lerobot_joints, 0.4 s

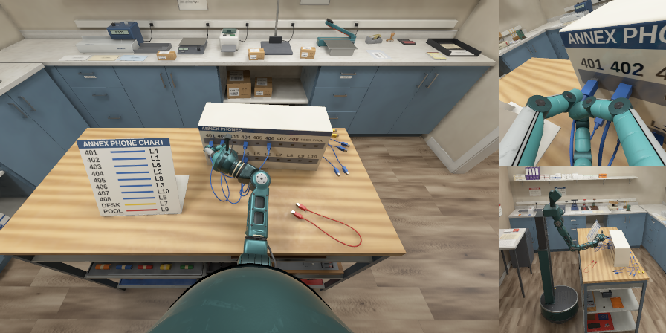R joints 5 19 88 100 -65 57, 643 148 156, 78 58 -24, 27 -66 -70, 3, tips 0 -9 153, -9 -5 134, -9 5 151. Torso joints 697. Base. Head 0 50. Camera 107 0 688, 64 0 -77, 0 -100 0
{"j1.pos": 4.5, "j2.pos": 18.7, "j3.pos": 88.0, "j4.pos": 99.9, "j5.pos": -65.4, "j6.pos": 57.5, "grip.pos": 2, "thumb_x.pos": 0.0, "thumb_y.pos": -9.1, "thumb_z.pos": 152.7, "index_x.pos": -8.7, "index_y.pos": -5.0, "index_z.pos": 134.1, "middle_x.pos": -9.4, "middle_y.pos": 5.4, "middle_z.pos": 151.2, "t1.pos": 697.4, "forward.pos": 0.0, "left.pos": 0.0, "turn_left.pos": 0.0, "pan.pos": 0.0, "tilt.pos": 50.0}

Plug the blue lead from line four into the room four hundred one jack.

{"j1.pos": 4.6, "j2.pos": 19.9, "j3.pos": 86.1, "j4.pos": 100.2, "j5.pos": -65.5, "j6.pos": 56.7, "grip.pos": 0, "thumb_x.pos": 0.0, "thumb_y.pos": -1.1, "thumb_z.pos": 148.7, "index_x.pos": -9.5, "index_y.pos": -5.4, "index_z.pos": 133.4, "middle_x.pos": 4.7, "middle_y.pos": -3.0, "middle_z.pos": 142.6, "t1.pos": 697.4, "forward.pos": 0.1, "left.pos": 0.0, "turn_left.pos": 0.0, "pan.pos": 0.0, "tilt.pos": 50.0}
